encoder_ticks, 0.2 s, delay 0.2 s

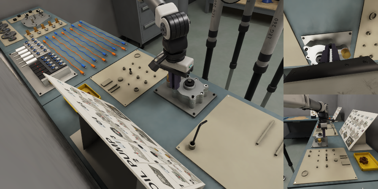R joints 43 103 -94 124 -82 80 61, 617 130 65, -1 -1 -100, 33 -94 0, 9. Torso joints 580. Base. Camera 923 521 527, -28 -65 -71, -85 51 -13
2532,3215,973,3457,1120,2956,2738,9,580,0,0,2048

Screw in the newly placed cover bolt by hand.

2532,3215,973,3457,1120,2956,2738,24,580,0,0,2048
